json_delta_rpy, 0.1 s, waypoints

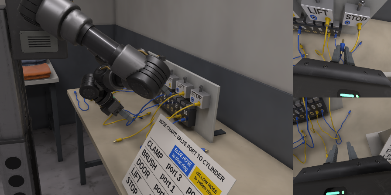R 348 -166 196, 69 13 -71, 18 -98 0, 30. L 556 -30 240, 64 4 -77, 6 -100 0, 14. Base. Camera 155 -1164 687, 24 90 -37, 97 -25 3

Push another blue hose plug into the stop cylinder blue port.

{"right": {"position": {"x": 0.1, "y": 0.4, "z": 0.0}}, "left": {"position": {"x": 53.6, "y": -10.0, "z": -9.3}, "rotation": {"roll": -0.2, "pitch": -0.3, "yaw": 4.5}, "grip": 0.00}, "base": {"forward": -0.1, "left": 0.0, "turn_left": 0.0}}
